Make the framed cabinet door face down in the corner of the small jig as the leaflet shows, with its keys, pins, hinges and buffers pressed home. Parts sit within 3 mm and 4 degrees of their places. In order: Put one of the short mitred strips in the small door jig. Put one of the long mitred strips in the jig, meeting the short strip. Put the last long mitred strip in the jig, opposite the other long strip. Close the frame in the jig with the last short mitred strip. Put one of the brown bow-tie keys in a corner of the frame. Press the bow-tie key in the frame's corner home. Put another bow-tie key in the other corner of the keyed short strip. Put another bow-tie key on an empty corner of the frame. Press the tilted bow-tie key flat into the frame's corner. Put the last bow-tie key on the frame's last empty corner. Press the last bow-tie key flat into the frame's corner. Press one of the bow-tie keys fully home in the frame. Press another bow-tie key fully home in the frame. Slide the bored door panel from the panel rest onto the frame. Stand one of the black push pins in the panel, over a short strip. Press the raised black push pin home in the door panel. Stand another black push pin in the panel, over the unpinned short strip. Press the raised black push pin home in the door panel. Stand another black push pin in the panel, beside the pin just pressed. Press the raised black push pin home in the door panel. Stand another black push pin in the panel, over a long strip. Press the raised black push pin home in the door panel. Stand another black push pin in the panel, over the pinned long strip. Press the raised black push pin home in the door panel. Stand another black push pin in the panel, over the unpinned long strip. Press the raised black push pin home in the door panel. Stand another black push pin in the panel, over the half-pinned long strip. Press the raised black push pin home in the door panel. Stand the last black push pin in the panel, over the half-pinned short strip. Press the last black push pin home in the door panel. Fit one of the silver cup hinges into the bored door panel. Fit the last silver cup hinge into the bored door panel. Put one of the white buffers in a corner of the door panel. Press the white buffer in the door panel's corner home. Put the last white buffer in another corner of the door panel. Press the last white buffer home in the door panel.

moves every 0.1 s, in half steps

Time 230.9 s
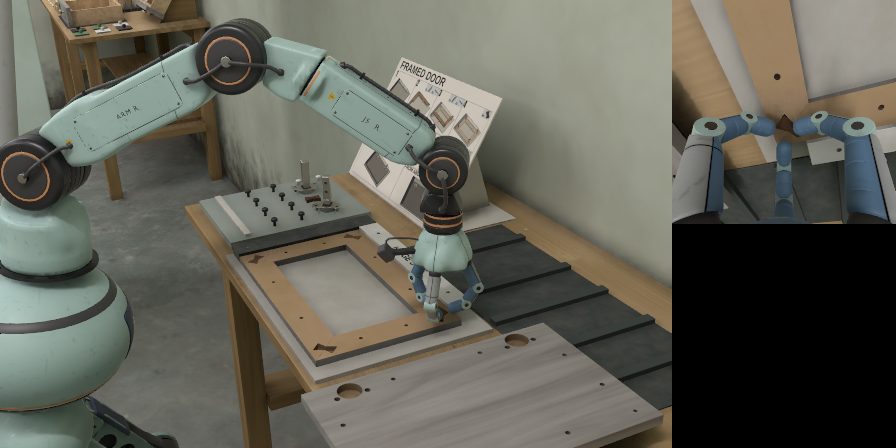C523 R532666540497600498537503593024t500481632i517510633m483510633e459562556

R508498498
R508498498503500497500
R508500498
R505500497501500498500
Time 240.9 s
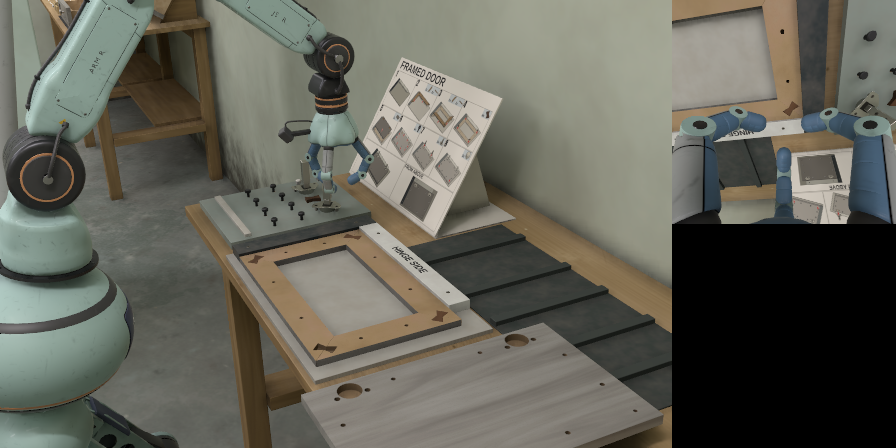C523 R491639616500600500524500597043t500470633i525515633m474515633e425528587

R473496573500496500500
R473496575
R473500575
R475502572502498501500
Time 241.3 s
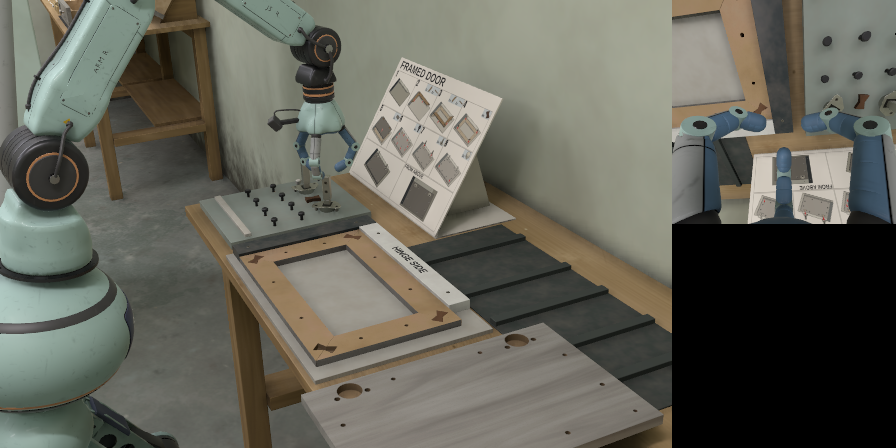C523 R484639634500600499522501598043t500470633i525515633m474515633e423528593

R475504572502496501500
R475508572
R477510572500498500500
R475510572
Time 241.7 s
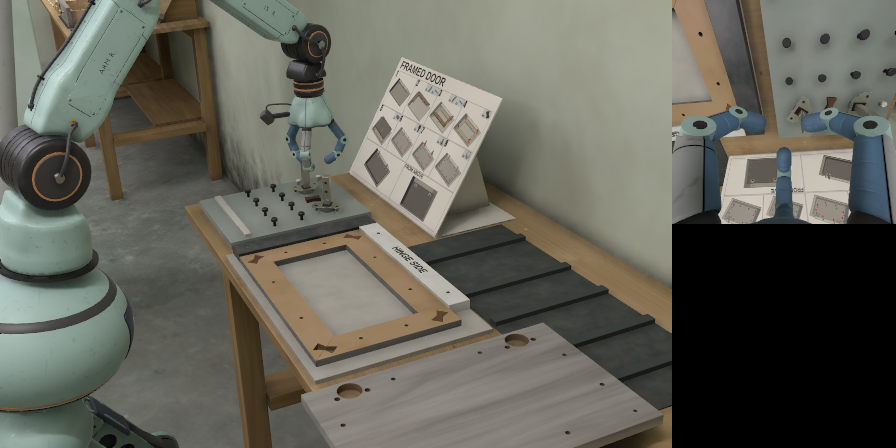C523 R479640650500600499520501598043t500470633i525515633m474515633e423532600

R474510570502498500500
R476510568502498500500
R479510563
R484510558500498500500
